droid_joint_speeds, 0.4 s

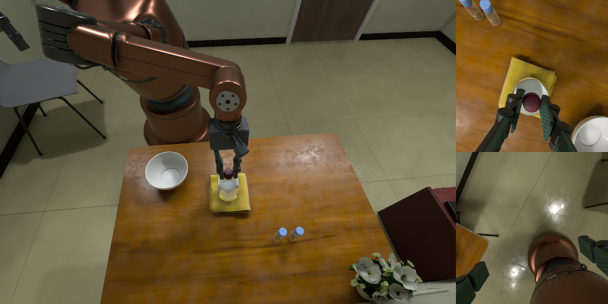R joints 152 39 -91 74 -45 100 -112, 504 80 391, 0 0 -100, 0 -100 0, 138. L joints 135 50 96 108 73 75 96, 350 761 175, 13 14 -98, 71 -71 0, 28. Torso joints 123. Camera 586 941 739, -43 -33 -84, -63 77 1

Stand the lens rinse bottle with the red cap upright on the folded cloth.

[0.00, 0.00, 0.00, 0.00, 0.00, 0.00, 0.00, 0.00, 0.00, 0.01, 0.00, 0.00, 0.00, 0.00, 0.00, 0.70, 0.000]
